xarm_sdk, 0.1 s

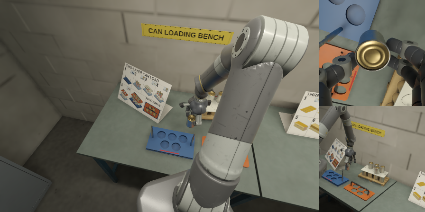R 466 -216 183, 1 -1 -100, 98 -21 1, 43, tips 0 -33 175, 30 31 178, 0 33 178, -30 98 175. Base. Camera 14 134 927, 62 -18 -76, -28 -96 0
arm.set_servo_cartesian([466.4, -215.5, 182.8, 179.3, 0.5, 78.0])
arm.set_gripper_position(239)
arm.move_thumb(0.0, -33.4, 175.1)
arm.move_index(30.3, 31.2, 177.7)
arm.move_middle(0.0, 32.8, 178.1)
arm.move_ring(-30.3, 97.5, 175.3)
base.move(0.0, 0.0, 0.0)

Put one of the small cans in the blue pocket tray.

arm.set_servo_cartesian([442.1, -181.5, 180.1, 179.9, 0.0, 69.0])
arm.set_gripper_position(158)
arm.move_thumb(0.0, -11.4, 168.1)
arm.move_index(30.3, 13.2, 172.6)
arm.move_middle(0.0, 13.8, 173.1)
arm.move_ring(-30.3, 95.3, 176.0)
